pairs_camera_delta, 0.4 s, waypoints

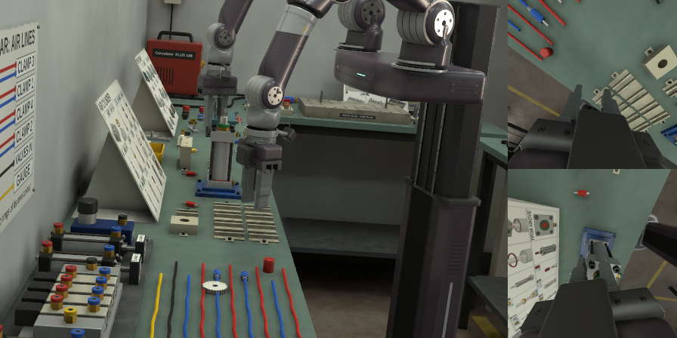R -104 -125 2099, -9 97 23, 90 -2 43, 25. L 2 63 1652, -9 97 23, -57 -24 78, 39. Base. Camera 543, 9 -97 -22

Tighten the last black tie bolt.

R: position x=-4 y=+0 z=-4 rotation rx=+4.6 ry=-50.2 rz=-11.9 grip=+1 | L: position x=+0 y=+0 z=+0 | base forward=+0 left=-1 turn_left=+0.0
